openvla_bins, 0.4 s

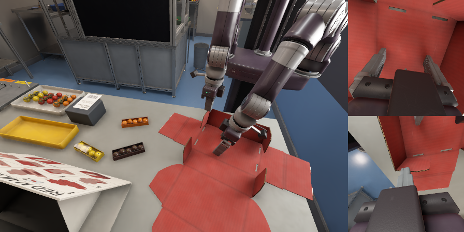R 149 -36 678, 0 72 69, -49 60 -63, 0. L 190 110 634, -23 62 75, 50 -58 64, 90. Base. Camera 527, 0 -74 -68

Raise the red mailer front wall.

119 142 119 128 128 128 0 127 118 117 128 128 128 244 128 128 128
